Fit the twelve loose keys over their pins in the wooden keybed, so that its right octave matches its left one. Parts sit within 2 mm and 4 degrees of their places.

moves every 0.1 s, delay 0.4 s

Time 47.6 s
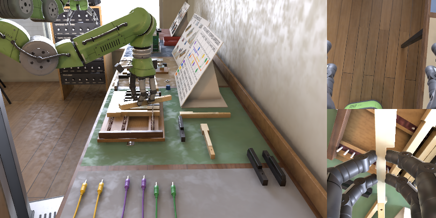C525 R477596479500600499461501592005t519489646i518511646m482510646r482488646e410550449 L386555662493585552599500512126t518574647i518426647m482426647r482574647e375530560

R495516500
R498506499500501500500
hold
hold
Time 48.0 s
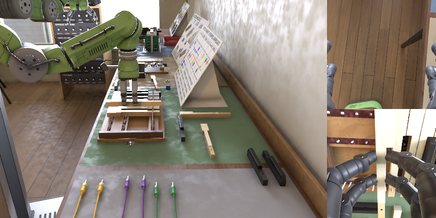C525 R468601483499600500495500600005t519489646i518511646m482510646r482488646e404555447 L386555662493585552599500512126t518574647i518426647m482426647r482574647e375530560

hold
Ri500457470r500540471
R500500499
R500500498
hold
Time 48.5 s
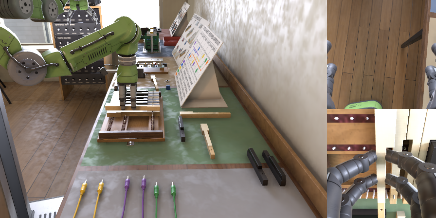C525 R467602483499600500496500600005t519489646i518511646m482510646r482488646e403556447 L386555662493585552599500512126t518574647i518426647m482426647r482574647e375530560

hold
hold
R498501498
R498503497
R498505497
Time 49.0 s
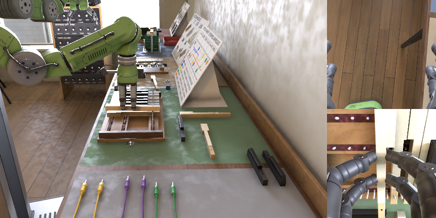C525 R468603482499600500496500600005t519489646i518511646m482510646r482488646e403556447 L386555662493585552599500512126t518574647i518426647m482426647r482574647e375530560

R499505498
R499504500
R499502501
R499502500500500500500
R499503498
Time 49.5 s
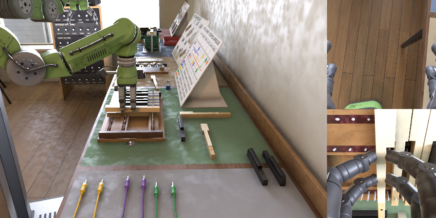C525 R467604482499600500496500600005t519489646i518511646m482510646r482488646e403557446 L386555662493585552599500512126t518574647i518426647m482426647r482574647e375530560

R499505498
R499505499
R499504499500501499500
R499502499500501498500
